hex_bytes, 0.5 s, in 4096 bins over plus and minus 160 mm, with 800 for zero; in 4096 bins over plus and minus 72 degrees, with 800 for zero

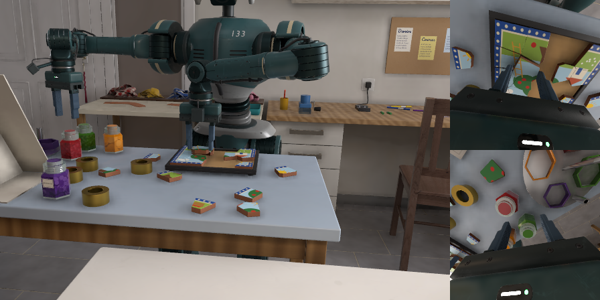R -463 218 1166, 0 100 0, -86 0 52, 61. L -65 295 1109, 0 100 0, 99 1 -15, 50. Base. Camera 343, 0 27 96, 100 -2 0

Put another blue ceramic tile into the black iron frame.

80080080080080080071980180288180080080095E800800800
